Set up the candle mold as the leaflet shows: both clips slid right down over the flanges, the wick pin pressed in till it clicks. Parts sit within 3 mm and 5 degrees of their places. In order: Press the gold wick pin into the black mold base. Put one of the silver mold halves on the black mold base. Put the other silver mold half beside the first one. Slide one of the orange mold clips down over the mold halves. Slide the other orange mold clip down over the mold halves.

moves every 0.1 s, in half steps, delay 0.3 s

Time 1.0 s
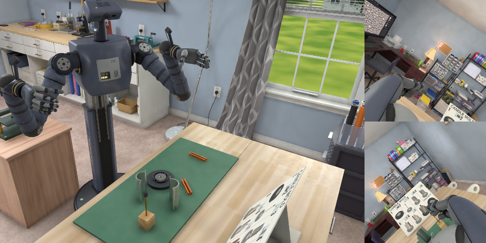C527 R390605503596520517519495402096t515488623i521606624m504606625r487607622l472604602e330668556 L517589567514523404402515490096t515512623i521394624m504394625r487393622l472396602e506654640

hold
B502500505
B508500516
B516500532
R509502495 L509504498 B523501547
R512502496 B529502559
L508504501 B533502566
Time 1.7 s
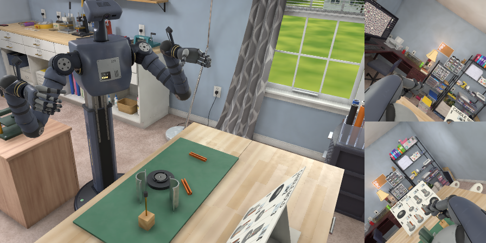C527 R395605502596520520522495403096t515488623i521606624m504606625r487607622l472604602e333668554 L520588569517523404402516487096t515512623i521394624m504394625r487393622l472396602e507654641

B535502568
B534502568
R500500503 B532502565
B528502556
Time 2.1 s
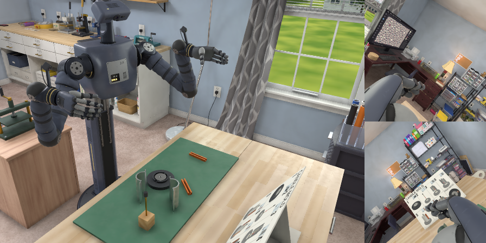C527 R433605495590521537539495408096t515488623i521606624m504606625r487607622l472604602e358668537 L543589584534524409406515469096t515512623i521394624m504394625r487393622l472396602e516654652

B523501544
R496498501 B515501529
R492498499 L492496499 B507500514
R489498499 L490494497
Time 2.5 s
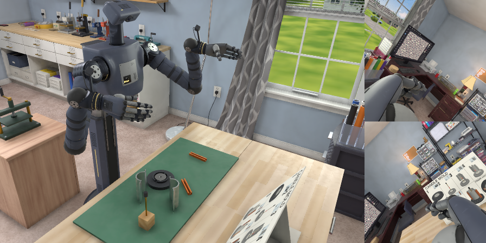C527 R471606496582521554556495417096t515488623i521606624m504606625r487607622l472604602e391668523 L563589604550524417413515452096t515512623i521394624m504394625r487393622l472396602e523654666

hold
hold
R503500500
hold
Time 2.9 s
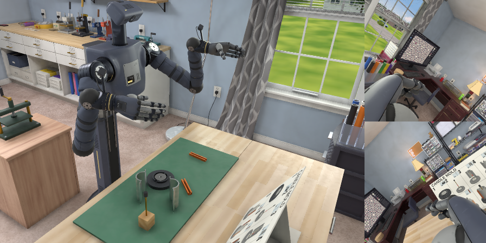C527 R478605496580520557559495419096t515488623i521606624m504606625r487607622l472604602e401668520 L565589608553523419415516449096t515512623i521394624m504394625r487393622l472396602e525654670

hold
hold
hold
hold
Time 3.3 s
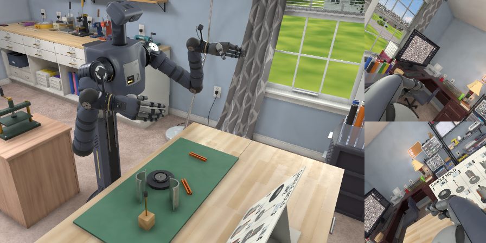C527 R478606496580521557559495419096t515488623i521606624m504606625r487607622l472604602e401668520 L566589608553523419415515449096t515512623i521394624m504394625r487393622l472396602e525654670

hold
R500494500 L500494500
R500482500e500482500 L500482500e500482500
R500466500e500466503 L500466500e498466501
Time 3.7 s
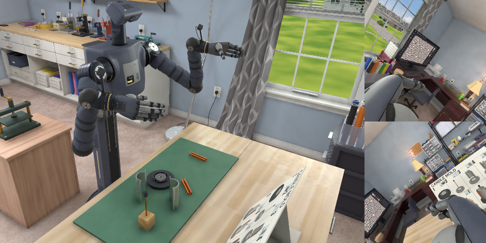C527 R478605496580520557559495419096t515488623i521606624m504606625r487607622l472604602e401668520 L565589608553523419415516449096t515512623i521394624m504394625r487393622l472396602e525654670

R498454501e500456500 L498454501e500456500
R498446501e499452493 L498446501e505450493
R500450500e501454494 L500450500e505452496
R500460500e500460500 L500458500e500458500
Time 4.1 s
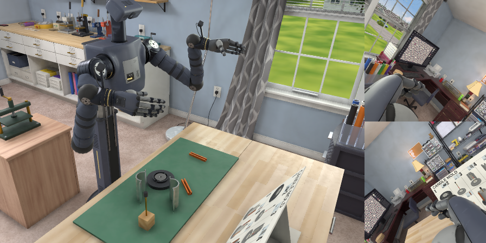C527 R478600496580520557559495419096t515488623i521606624m504606625r487607622l472604602e401664519 L565583608553523419415516449096t515512623i521394624m504394625r487393622l472396602e525650670

R500460500e500460500 L500460500e500460500
R500458500e500460500 L500460503e500460500
R500460503e500460500 L498460501e498460501
R500462503e500462503 L500462500e498462501
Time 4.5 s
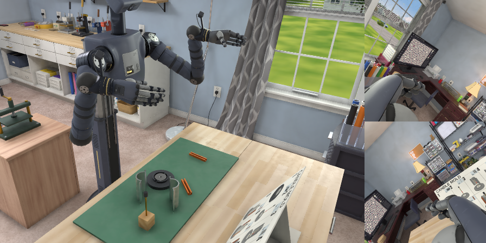C527 R478590496580521557559495419096t515488623i521606624m504606625r487607622l472604602e401654518 L565573608553524419415516449096t515512623i521394624m504394625r487393622l472396602e526640669

R500462500e500460503 L500462500e498462501
R500464500e500462503 L500464500e498464504
R500474500e499470508 L500472500e495470507
R500488500e501484507
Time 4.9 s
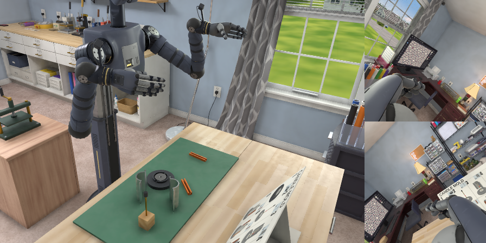C527 R478581497580521557559495419096t515488623i521606624m504606625r487607622l472604602e401645518 L565564608553523419415515449096t515512623i521394624m504394625r487393622l472396602e526631669

R500496500
hold
hold
L500498500
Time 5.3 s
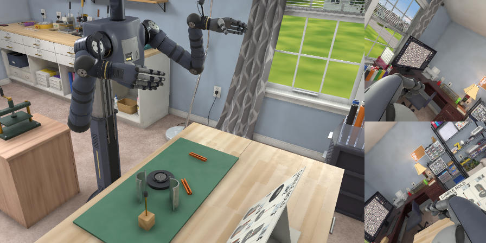C527 R478577497580520557559495419096t515488623i521606624m504606625r487607622l472604602e401639520 L565560608553523419415516449096t515512623i521394624m504394625r487393622l472396602e525625670

hold
Li499500500m500505500r500501500
Li497500500m500529496r500518501l500505503
Li495500500m501554477r501547490l503533506
R500500500 Li495500500m502554460r502563461l507560489
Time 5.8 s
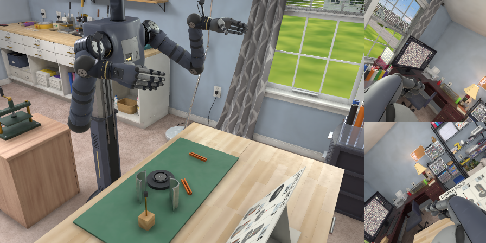C527 R478576496580520557559495419096t515488623i521606624m504606625r487607622l472604602e401639520 L565560608553523419415516449096t515512623i521394624m504394625r487393622l472396602e525625670

Lm502533455r502546449l507559460
Lm501511470r501520456l502532454
Ll501506468
Lr501500493l500499489
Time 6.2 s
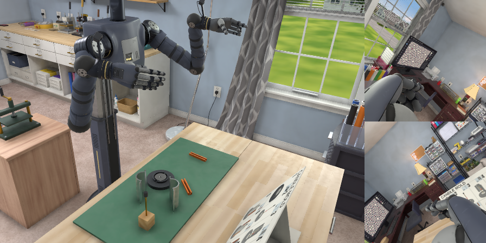C527 R478576496580520557559495419096t515488623i521606624m504606625r487607622l472604602e401639520 L565560608553523419415515449077t515512623i517395624m505445605r488440611l476429608e525625670

Lr501500498l501500498
Ri499500500m500496500 Ll501500498
Ri497500500m500476497r500484501l500495502 Lr500500499
Ri496500500m501449480r500456492l502471507
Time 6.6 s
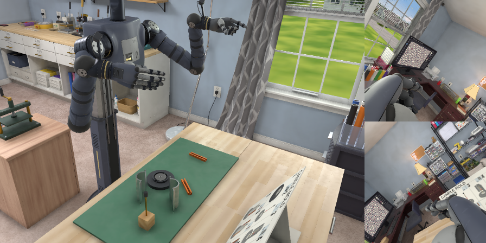C527 R478576496580520557559495419096t515488623i521606624m504606625r487607622l472604602e401639520 L565560608553523419415515449072t515512623i515395624m506456575r490460567l478461562e525625670

Ri495500500m502444456r502437465l506442492
Rm502464456r503451448l507441464
Rm501487472r502477456l505465455
Rm501497491l501491468
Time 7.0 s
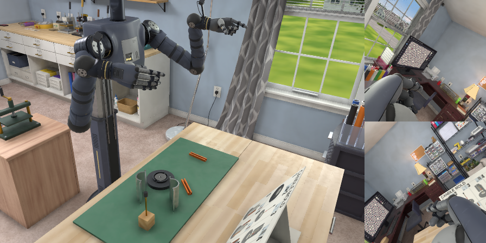C527 R478576496580520557559495419083t515488623i518605624m505568615r487576619l473587608e401639520 L565560608553523419415516449072t515512623i515395624m506456575r490460566l479461560e525625670

Rm500499495r500500495l500501486
Rr500500498
Rr500500498l501500496
hold
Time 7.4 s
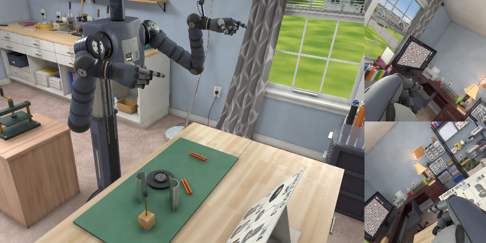C527 R478576496580520557559495419071t515488623i515605624m506543578r490540570l478539565e401639520 L565560608553523419415516449072t515512623i515395624m506456575r490460566l479461560e525625670

Rr500500498
hold
Rr500501499
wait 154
R502496503502498499500
R507486512506494495500e496496495
R516474523515490490500e491492492
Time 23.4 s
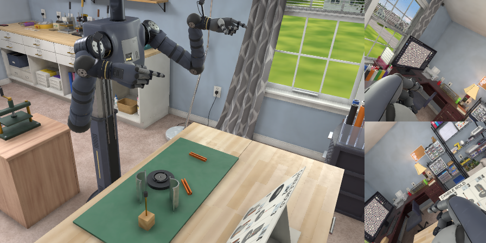C527 R478576496580520557559495419072t515488623i515605624m506544575r490540566l479539560e401639520 L565560608553523419415516449072t515512623i515395624m506456575r490460566l479461560e525625670

R520464535523486487500e487488487
R523452543529480485500e486482483
R524446550539474482500e485478481
R524440553550470483500e484476480
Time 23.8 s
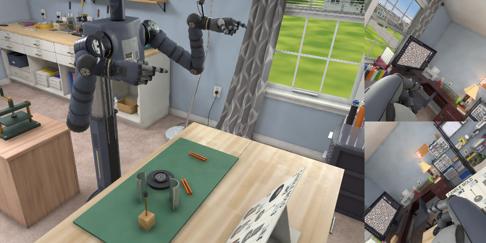C527 R480572500577512562563498422072t515488623i515605624m506544575r490540566l479539560e400638519 L565560608553523419415516449072t515512623i515395624m506456575r490460566l479461560e525625670

R522440551563466486500e480472478
R522440544574462490500e477466474
R523444533586462496500e476464476
R527452515596462503500e473460475
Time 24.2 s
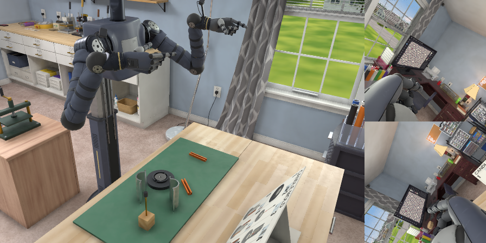C527 R485559512563481575578513438072t515488623i515605624m506544575r490540566l479539560e397634514 L565560608553523419415516449072t515512623i515395624m506456575r490460566l479461560e525625670

R531466494607464510500e472456477
R539486469616468518500e472454477
R546512446621472525500e470452478
R550542425626480528500e467450480
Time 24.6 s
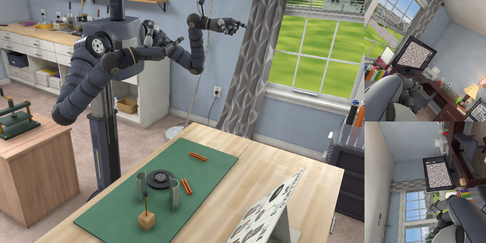C527 R490546517543433560590540482072t515488623i515605624m506544575r490540566l479539560e392625509 L565560608553523419415515449072t515512623i515395624m506456575r490460566l479461560e525625670

R551572409626490531500e468448482
R543604403626500534500
R528630399623512533500
R506650401619522532500
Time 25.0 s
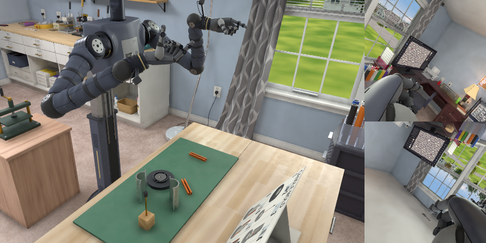C527 R501550501552415493579545541072t515488623i515605624m506544575r490540566l479539560e385615504 L565560608553523419415516449072t515512623i515395624m506456575r490460566l479461560e525625670

R484662408610532531500e471450492
R463662420598538528500e472448494
R444654432587544523500e476452496
R431640447576546522500e480460498
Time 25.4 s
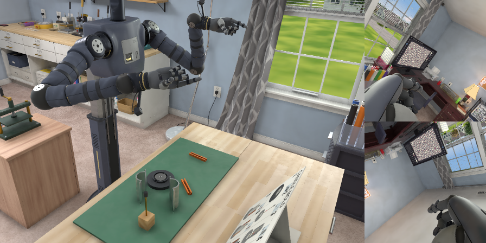C527 R505581477562468428578514561072t515488623i515605624m506544575r490540566l479539560e379605501 L565560608553523419415515449072t515512623i515395624m506456575r490460566l479461560e525625670

R426620461563544519500e482466499
R429600471551540516500e487472500
R438576480538534513500e490478500
R450554488526526510500
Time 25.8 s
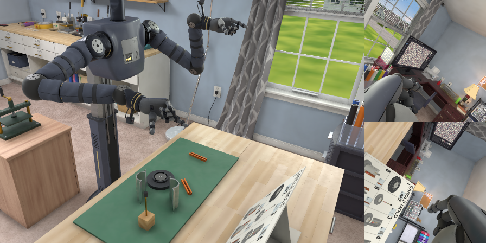C527 R492616462535529411593497536072t515488623i515605624m506544575r490540566l479539560e374595500 L565560608553523419415516449072t515512623i515395624m506456575r490460566l479461560e525625670

R468532495515516506500
R487514500
R498502501501502502500
hold
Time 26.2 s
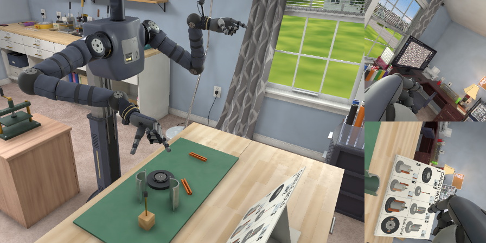C527 R478632458512553416599499513072t515488623i515605624m506544575r490540566l479539560e371590501 L565560608553523419415516449072t515512623i515395624m506456575r490460566l479461560e525625670

hold
hold
hold
hold
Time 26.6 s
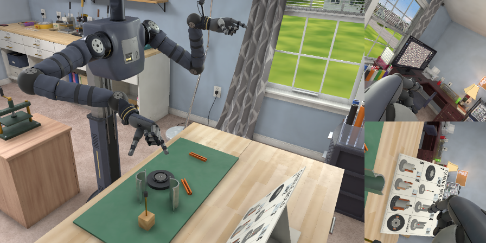C527 R478633459510554417599500511072t515488623i515605624m506544575r490540566l479539560e371590501 L565560608553523419415515449072t515512623i515395624m506456575r490460566l479461560e525625670

R500500500
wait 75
R499518488t500508502i500486502 L490520485503506498500t500492502i500514502
R494536477t500512502i500483502 L483540468505510496500t500488502i500517502
R493546472t500511501i500484501 L477556454506514495500t500489501i500516501
R495548471503502500500t500511500i500489500 L471564447508518494500t500489500i500511500
R495548474t500509500i500489500 L468570443507520492500t500491500i500511500e464542523
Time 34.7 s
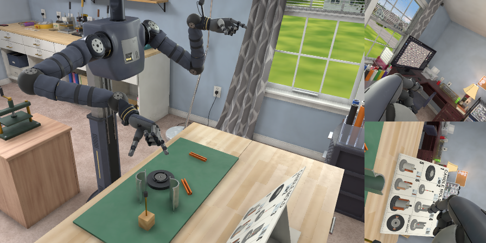C527 R478635458510554417599500511069t515489623i515603624m506544575r490540566l479539560e371591501 L565561607552524418415517451069t515511623i515397624m506456575r490460566l479461560e524626670

R496542478t500510500i500489500 L467572445507520492500t500490500i500511500e466538524
R496526488t500510500i500490500 L467572445509518493500t500490500i500511500e466534519
Rt500509500i500495500 L466570443509518493500t500491500i500512500e468530515
Rt500509500i500496500 L466570440508520494500t500491500i500506500e470526513
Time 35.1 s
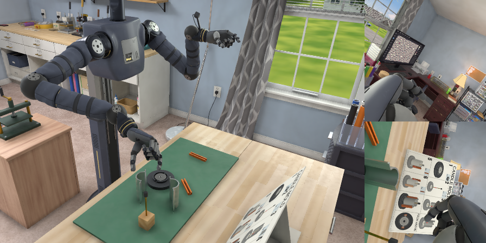C527 R476645451509555417599500510044t515504625i515583626m506544575r490540566l479539560e372595501 L558575595543526413410523462045t515496625i515417626m506456575r490460566l479461560e517635673

Rt500498500 L466570440508520494500t500491500i500506500e473524511
Rt500509499i501487498m500500498r500500498l500500499 L469568441508520494500t500490500e477520506
Rt500502500i500499500m500500499r500500499l500501500 L470568442509520493500t500497499i500506499m500500499e480516503
Rt500505500m500500501 L470568442509520493500t501484496i502518495m500500497r500500498l500500498e483514501
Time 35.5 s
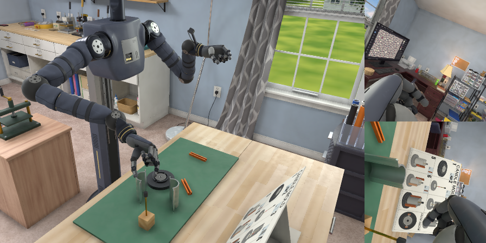C527 R476649450509555417599500511029t515515625i515575626m506543575r490540566l479539560e373597501 L551591582532530410407530477027t515485625i515430626m506456575r490460566l479461560e510642677

Rt500501500m500500501r500500501 L469568441507518492500t500497499i500503499m501500500r499500500l500500499e483512498
L467568442507518492500t501487497i501510497m500500499r500500498l500500499
Rl500499500 L466570443509520493500t499504502i498490503m500500502r500500501l500500501
L466570443509520493500i499492502
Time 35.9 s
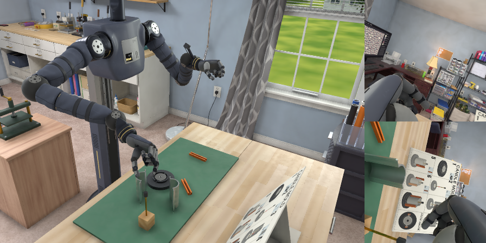C527 R476649450509555417599500511023t515519625i516570625m506543574r490540565l479539559e373597501 L543606569520535408407536493014t515476624i516437625m506456574r490460566l479461559e505646677

L467570442508518494500t499506502m500500501
L467572442508518494500e494504479
L467572442509520493500
L468570443508520494500
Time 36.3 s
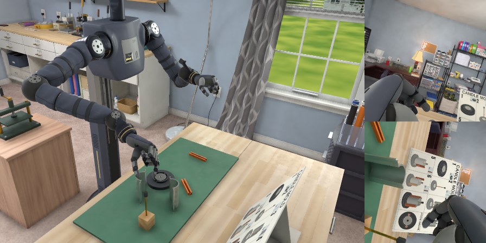C527 R476648450509555417599500511022t515520625i515572626m506543574r490540566l479539560e373597501 L536621556509540409409541509010t515471624i515436625m506456574r490460565l479461559e502648675

L470568442508518494500
L466570440509518493500
L466570440509520493500
L467572442509520493500
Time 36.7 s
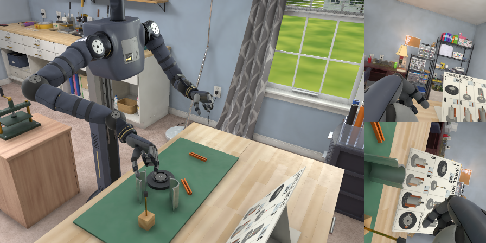C527 R476649450509555417599500511022t515520624i515572626m506543574r490540566l478539560e373597501 L528637543498545411414545524014t515474624i515433626m506456575r490460566l479461560e500649669

L470570442509518493500e497492451
L468570443508518494500e494490447
L467570442508518494500
R500500500 L467566442509518493500
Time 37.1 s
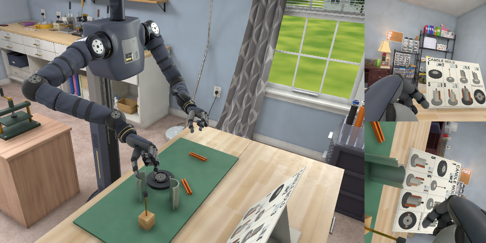C527 R476648450509555417599500511022t515520624i515572626m506543574r490540566l478539560e373597501 L520653530488551415421547539014t515474624i515433626m506456574r490460566l479461560e498649660

L468562446509518493500
L475556451506516495500
L479548460506512495500
L488526479
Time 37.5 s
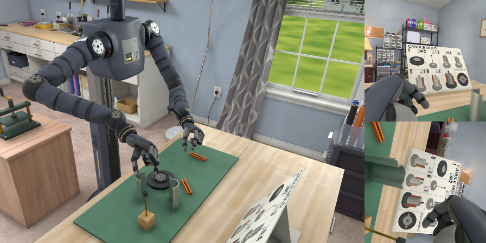C527 R476648450509555417599500511022t515520624i515572626m506543574r490540566l478539560e373597501 L513669518480557421430548553014t515474624i515433626m506456574r490460566l479461560e495646647

L498508494502502499500
hold
hold
hold
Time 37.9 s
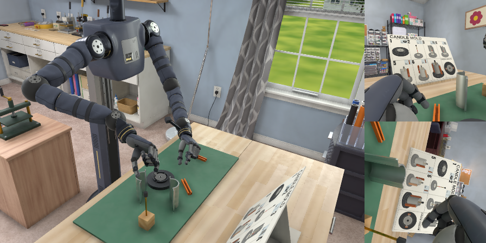C527 R476649449509555417599500511022t515520624i515572626m506543574r490540566l478539560e373597501 L508679509475561425437548561014t515474624i515433626m506456574r490460566l479461560e491643636

hold
R502516483
R504532466
R505536461
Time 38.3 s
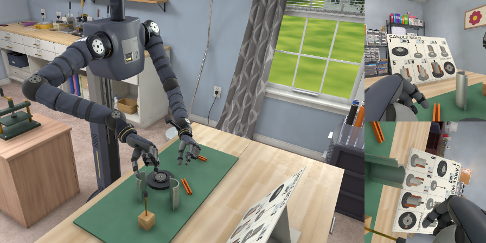C527 R476648450509555417599500511022t515520624i515572626m506543574r490540566l478539560e373597501 L508679509474562425437548561014t515474624i515433626m506456574r490460566l479461560e491643636

R503532462
R501526469
R500520477499500498500
R499510488
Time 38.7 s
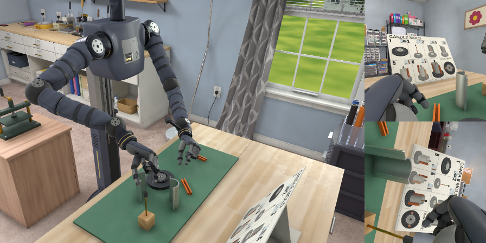C527 R476654444509555417599500510022t515520624i515572626m506543574r490540566l478539560e375601501 L508679509474562426437548561014t515474624i515433626m506456574r490460566l479461560e491643636

hold
hold
R501500502
Rt500505500i500495500
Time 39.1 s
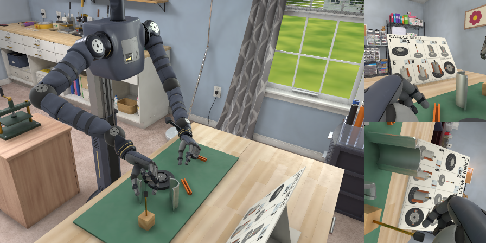C527 R477658439509555417599500510022t515520624i515572626m506543574r490540566l478539560e378605502 L508679509474562426437548561014t515474624i515433626m506456574r490460566l479461560e491643636

R502502499t500512500i500487500
R502504499t500512500
R502504499t499512500i500490500
Rt500504500i501494500
Rt500504500
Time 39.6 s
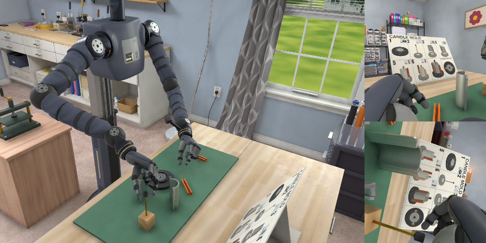C527 R477659438509555417599499510012t515527625i515565626m506543574r490540566l478539560e378605502 L508679509474562426437548561014t515474624i515433626m506456574r490460566l479461560e491643636

Rt501509497i502489496m500500499r500500499l501500499
Rt502519492i503480491m500500497r500500497l501500497
R498498501t502520492i503480491
R498484501i503482493m500500497r500500497
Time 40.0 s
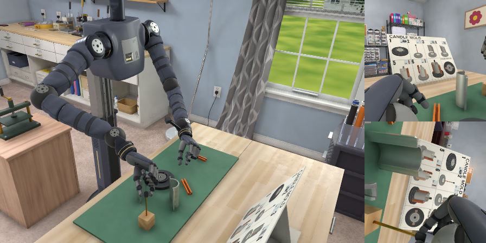C527 R477659438509555417599499510003t515533625i516559626m506543574r490540566l478539560e378606502 L508679509474562426437548561014t515474624i515433626m506456574r490460566l479461560e491643636

R500466503t503526490i505476490m500500497r500500497l501501497
R500450503t503528489i505474488m500500497
R498444501t503527489m500500497r500500497
R499448498t503524491i505476489m500500497r500500497l500500498
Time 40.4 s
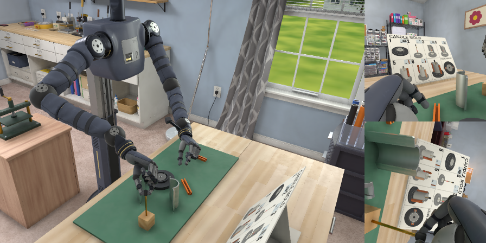C527 R477657438509555417599499510001t515534624i516557625m506544571r490540563l479539557e378605502 L508679509474562426437548561014t515474624i515433626m506456574r490460566l479461560e491643636

R499460498t502521492i504479491m500500497l500500498
R500478500t502518493i503482492m500500497r500501497l500500498
Rt502516494i503484493m500500497l500501498
Rt502515495i503485494m500500497
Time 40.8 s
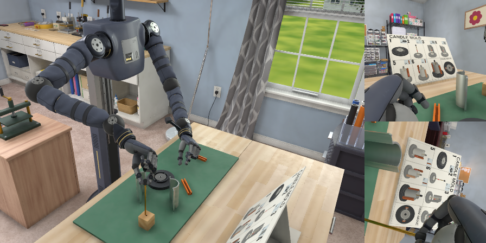C527 R477646438509555417599499510001t515534624i516557626m506544567r490540559l479540554e376598500 L508679509474562425437548561014t515474624i515433626m506456574r490460566l479461560e491643636

Rt502516495m500501498r500501499
R502500509t503522492i504479491l500501499
R507502548500494500500m500501499r499501499
R512502590500486500500r499501499
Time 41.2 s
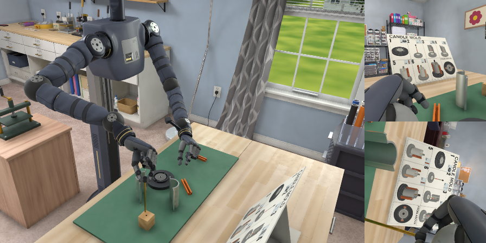C527 R477644438509555417599500510001t515534624i516557625m506544564r490541557l479541552e376597500 L508679509474562426437548561014t515474624i515433626m506456574r490460566l479461560e491643636

R511502608500484500500r499502499
R511502611500484500500
R512506610502482499500
R511508608500482497500t503521493i504480492
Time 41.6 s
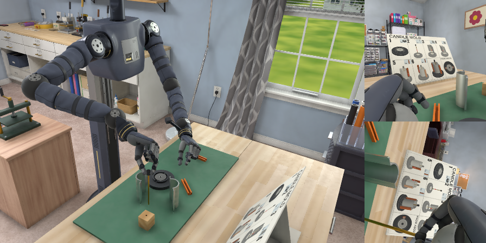C527 R479645451515555418599499517001t515534624i516557625m506545563r490542556l478541551e373595501 L508679509474562426437548561014t515474624i515433626m506456574r490460566l479461560e491643636

R511508611500484500500
R512508610500484500500
R512510600502486499500t503518493e508520501
R511514583502488499500t504516494i497482492
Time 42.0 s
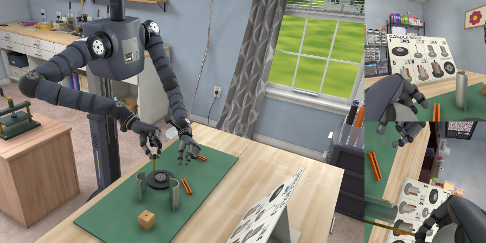C527 R481646475526555420596498529001t516535624i519557626m506545563r490543556l478542551e370594501 L508679509474562426437548561014t515474624i515433626m506456574r490460566l479461560e491643636

R510520558500490500500t505514495i497483493
R506526536500494500500t506513496i498484494
R504518518i500486494
hold
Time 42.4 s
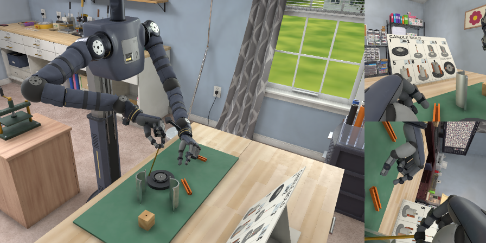C527 R484649495534555423592498539001t514535624i519557626m506545563r490543556l478542551e372598502 L508679509474562425437548561014t515474624i515433626m506456574r490460566l479461560e491643636

R500500500i501486495
Rt501516495
Rt501519493i503482493
R499500498495498504500i503482493
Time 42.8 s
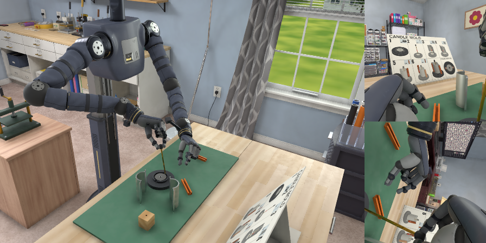C527 R485652499535555424591498540002t518534625i516557625m506545563r490543556l478542551e373602503 L508679509474562426437548561014t515474624i515433626m506456574r490460566l479461560e491643636

R498502497489498509500t500516494i503483493
R498502497486500508500t500514495i503484494
R499500498488500507500t499514495
hold
